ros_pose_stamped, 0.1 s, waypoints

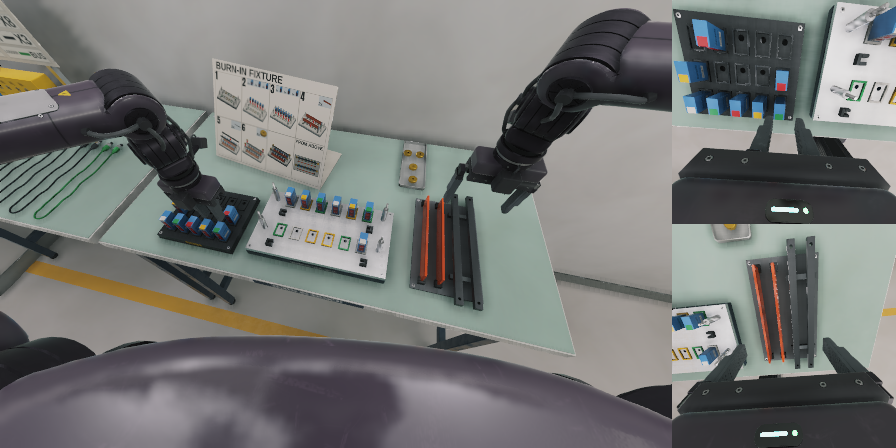R 463 -274 201, 0 0 -100, -17 -99 0, 110. L 441 332 127, 1 0 -100, -16 -99 0, 31. Base. Camera 125 6 604, 54 4 -84, 7 -100 0
right_pose: {position: {x: 0.4630, y: -0.2739, z: 0.2010}, orientation: {x: -0.996, y: 0.084, z: -0.001, w: 0.002}}
right_gripper: {position: 0.1100}
left_pose: {position: {x: 0.4410, y: 0.3317, z: 0.1270}, orientation: {x: 0.997, y: -0.082, z: 0.003, w: 0.002}}
left_gripper: {position: 0.0308}
base: {forward: 0.0000, left: 0.0000, turn_left: 0.000}

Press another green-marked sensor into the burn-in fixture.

right_pose: {position: {x: 0.4631, y: -0.2742, z: 0.2009}, orientation: {x: -0.997, y: 0.078, z: 0.000, w: 0.001}}
left_pose: {position: {x: 0.4406, y: 0.3398, z: 0.0931}, orientation: {x: 0.997, y: -0.081, z: -0.001, w: -0.009}}
